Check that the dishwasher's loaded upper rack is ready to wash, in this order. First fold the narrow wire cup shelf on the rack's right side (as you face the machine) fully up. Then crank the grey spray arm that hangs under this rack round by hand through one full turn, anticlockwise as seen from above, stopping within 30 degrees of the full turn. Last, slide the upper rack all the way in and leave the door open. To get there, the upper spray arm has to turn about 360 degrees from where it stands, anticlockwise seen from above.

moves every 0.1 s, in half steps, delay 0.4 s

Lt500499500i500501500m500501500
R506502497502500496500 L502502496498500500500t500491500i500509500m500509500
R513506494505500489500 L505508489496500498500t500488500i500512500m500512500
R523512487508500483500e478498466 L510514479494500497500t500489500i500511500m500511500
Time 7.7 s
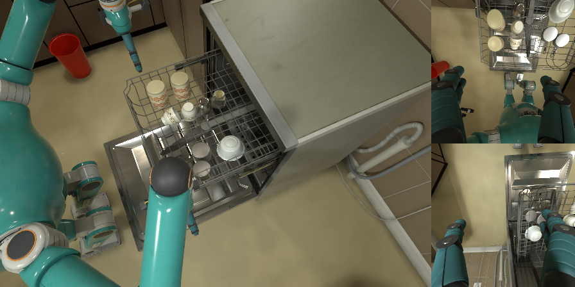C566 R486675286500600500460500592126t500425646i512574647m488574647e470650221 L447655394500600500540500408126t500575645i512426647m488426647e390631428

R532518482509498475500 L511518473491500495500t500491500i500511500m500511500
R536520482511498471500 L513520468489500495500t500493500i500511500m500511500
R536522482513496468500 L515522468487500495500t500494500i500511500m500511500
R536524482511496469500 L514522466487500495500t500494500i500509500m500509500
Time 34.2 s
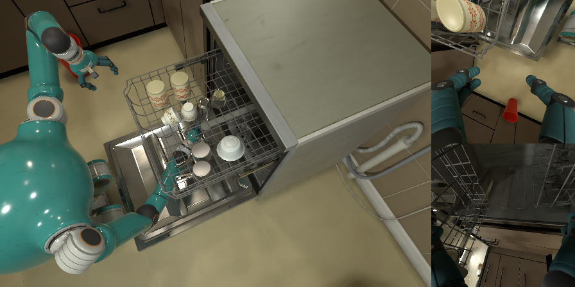C566 R501779407555474579515597521126t500398626i512602629m488601630e440780294 L407707406520597516424526440079t500549645i512453647m488453647e353686447

R474500483
R476500481
R480500480
R484500484
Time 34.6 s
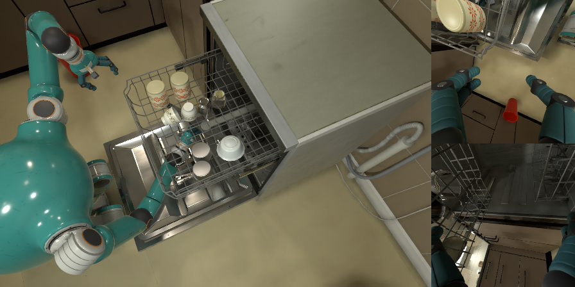C566 R494779405555474579515597521126t500398626i512602629m488601630e433784291 L407707406520597516424526440079t500549645i512453647m488453647e353686447

R488500485
R491500489
R495500494
hold
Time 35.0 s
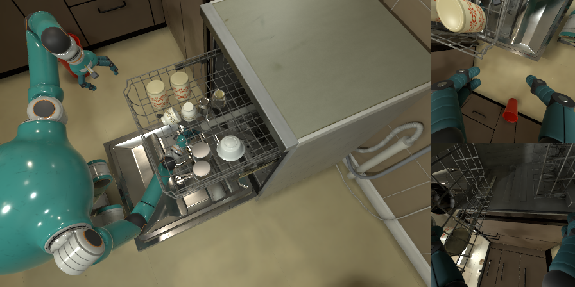C566 R489779401555474579515597521126t500398626i512602629m488601630e427787287 L407707406520597516424526440079t500549645i512453647m488453647e353686447

hold
hold
R497500494
R494500487500498500500
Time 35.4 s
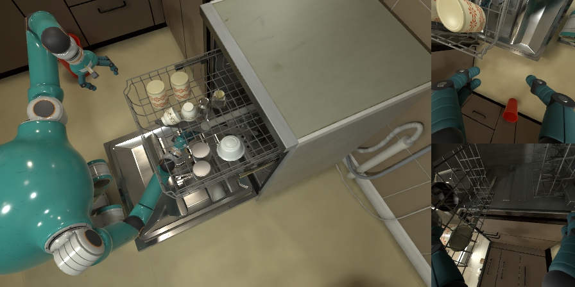C566 R487779399555474579515597521126t500398626i512602629m488601630e424788284 L407707406520597516424526440079t500549645i512453647m488453647e353686447

R489500477
R487500473
R489500471
R491500469
R493500469
R496500468
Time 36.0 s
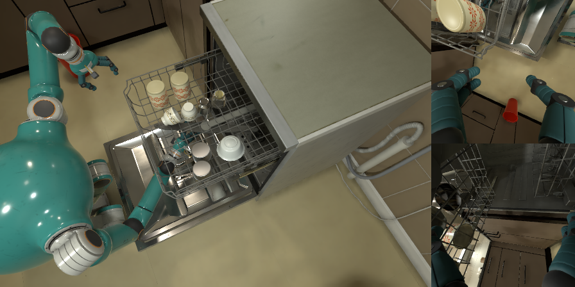C566 R486779396554474580515597521126t500398626i512602629m488601630e423789281 L407707406520597516424526440079t500549645i512453647m488453647e353686447

R500500468
R504500467
R506500467
R509500469
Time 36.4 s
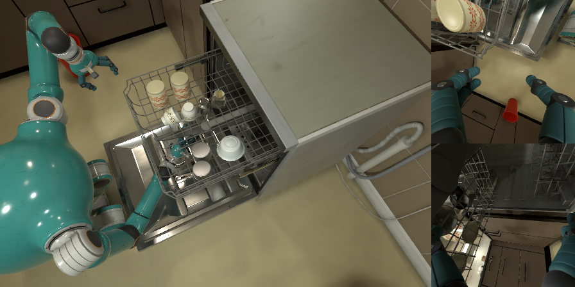C566 R483779388554474580515597521126t500398626i512602629m488601630e420792273 L407707406520597516424526440079t500549645i512453647m488453647e353686447

R511502469
R513500468
R517500470
R521500472
